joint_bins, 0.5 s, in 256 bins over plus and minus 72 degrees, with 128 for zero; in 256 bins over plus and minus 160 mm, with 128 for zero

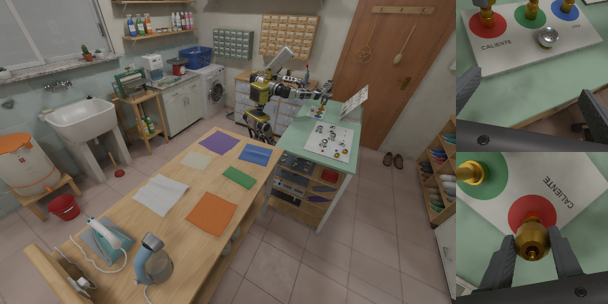R joints 83 32 -71 49 -104 97 -157, 592 -311 937, 0 0 -100, 15 99 0, 37. L joints 84 5 -92 56 -49 54 116, 519 -142 952, -11 -77 -63, -99 14 0, 110. Torso joints 389. Base. Camera -1332 -1322 1797, 44 64 -63, 83 -56 1

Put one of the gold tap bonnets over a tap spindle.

127 128 128 128 128 127 128 73 128 128 128 128 128 128 128 255 128 128 128 128
